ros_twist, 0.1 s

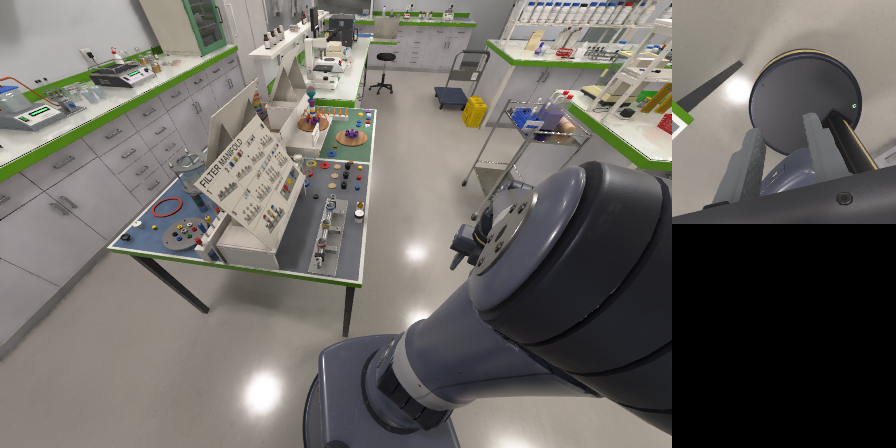R 263 -200 257, 0 0 -100, -64 -77 0, 34. Base. Head -6 49. Camera 18 145 751, 65 -7 -75, -11 -99 0

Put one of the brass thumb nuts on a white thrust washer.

twist: {linear: {x: -0.004, y: -0.001, z: 0.001}, angular: {x: 0.00, y: 0.00, z: 0.00}}
gripper: {position: 0.034}
cmd_vel: {linear: {x: 0.012, y: -0.214}, angular: {z: 0.49}}
head: {pan: 0.00, tilt: 0.00}
